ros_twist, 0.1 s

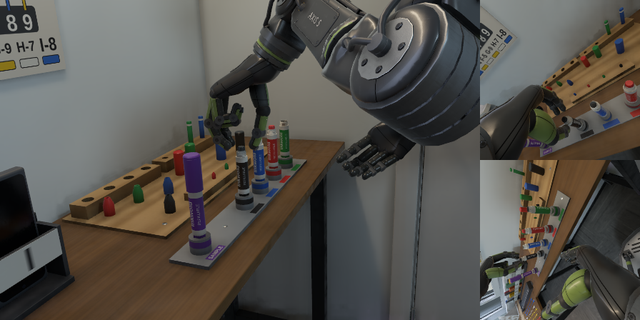R 232 113 833, -6 100 8, 61 10 -79, 96, tips 15 -12 123, 21 106 124, 4 106 125, -13 107 122, -28 104 102. L 335 307 859, -1 5 -100, -89 -45 -1, 26, tips 15 -26 124, 24 -67 125, 6 -67 125, -10 -40 66, -22 -39 59. Camera -161 775 1045, 70 -65 -30, -70 -71 -6

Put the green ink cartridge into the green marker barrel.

right_twist: {linear: {x: 0.000, y: 0.000, z: 0.000}, angular: {x: 0.00, y: 0.00, z: 0.00}}
right_gripper: {position: 0.096}
right_thumb: {thumb_x: 0.000, thumb_y: 0.000, thumb_z: 0.000}
right_index: {index_x: 0.000, index_y: 0.000, index_z: 0.000}
right_middle: {middle_x: 0.000, middle_y: 0.000, middle_z: 0.000}
right_ring: {ring_x: 0.000, ring_y: 0.000, ring_z: 0.000}
right_little: {little_x: 0.000, little_y: 0.000, little_z: 0.000}
left_twist: {linear: {x: 0.009, y: 0.004, z: 0.040}, angular: {x: 0.00, y: 0.00, z: 0.00}}
left_gripper: {position: 0.026}
left_thumb: {thumb_x: 0.000, thumb_y: 0.000, thumb_z: 0.000}
left_index: {index_x: 0.000, index_y: 0.000, index_z: 0.000}
left_middle: {middle_x: 0.000, middle_y: 0.000, middle_z: 0.000}
left_ring: {ring_x: 0.000, ring_y: 0.000, ring_z: 0.000}
left_little: {little_x: 0.000, little_y: 0.000, little_z: 0.000}
